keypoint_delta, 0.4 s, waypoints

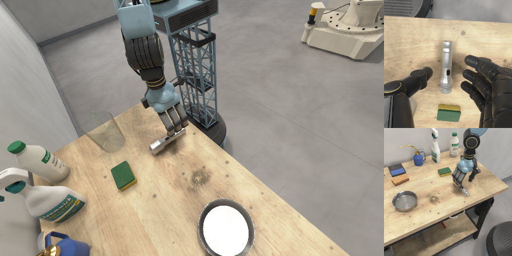R -148 477 443, 0 100 0, 63 0 -77, 59, tips 0 -43 176, 30 40 178, 0 40 178, -30 40 178. Camera 581, -10 76 64, 99 13 0

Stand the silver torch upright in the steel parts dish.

R500510500500500494494500504t500502500i500498500m500498500r500498500
